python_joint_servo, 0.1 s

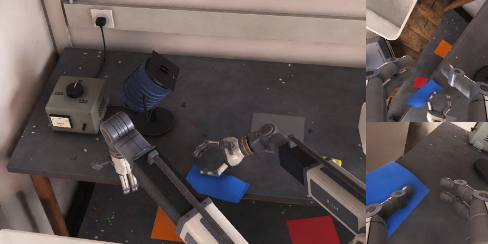R joints 9 73 125 70 -61 -28, 687 -70 23, 50 75 -44, 86 -38 34, 39, tips 0 -29 146, 12 28 146, -12 28 146. L joints 6 107 157 3 -98 160, 639 215 217, 16 -4 -99, 95 -26 16, 44, tips 0 31 146, 12 -30 147, -12 -30 147. Torso joints 664. Camera -282 581 1453, 59 -36 -73, -57 -82 -6
right.servo_j([0.159, 1.267, 0.125, 1.214, -1.059, -0.497])
right.gripper.move(0.039)
right.move_thumb(0.000, -0.029, 0.146)
right.move_index(0.012, 0.028, 0.146)
right.move_middle(-0.012, 0.028, 0.146)
left.servo_j([0.101, 1.861, 0.157, 0.058, -1.708, 2.787])
left.gripper.move(0.044)
left.move_thumb(0.000, 0.031, 0.146)
left.move_index(0.012, -0.030, 0.147)
left.move_middle(-0.012, -0.030, 0.147)
torso.move(0.664)

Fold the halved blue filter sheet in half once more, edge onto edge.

right.servo_j([0.143, 1.267, 0.129, 1.214, -1.045, -0.491])
right.gripper.move(0.040)
right.move_index(0.012, 0.028, 0.147)
right.move_middle(-0.012, 0.028, 0.147)
left.servo_j([0.068, 1.822, 0.121, 0.128, -1.541, 2.725])
left.gripper.move(0.027)
left.move_thumb(0.000, 0.023, 0.144)
left.move_index(0.012, -0.024, 0.145)
left.move_middle(-0.012, -0.024, 0.145)
